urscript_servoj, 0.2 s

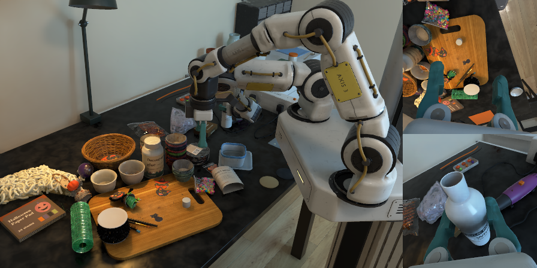R joints -1 81 -42 130 29 -57 -127, 247 -547 901, 29 -89 -35, -95 -31 0, 40. L joints -34 24 3 102 -2 54 38, 397 -70 1057, 0 0 -100, 0 100 0, 72. Torso joints 724. Camera 485 818 1598, -8 -85 -52, -100 8 4
servoj([-0.0236, 1.4199, -0.7311, 2.2740, 0.5119, -1.0010, -2.2123]) # right
rq_move(113) # right
servoj([-0.5849, 0.4211, 0.0599, 1.7730, -0.0311, 0.9495, 0.6579]) # left
rq_move(0) # left
set_torso([0.724])

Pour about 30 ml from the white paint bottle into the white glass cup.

servoj([-0.1227, 1.2577, -0.8097, 2.3809, 0.4658, -0.9318, -2.2466]) # right
rq_move(148) # right
servoj([-0.5844, 0.4211, 0.0600, 1.7741, -0.0307, 0.9475, 0.6572]) # left
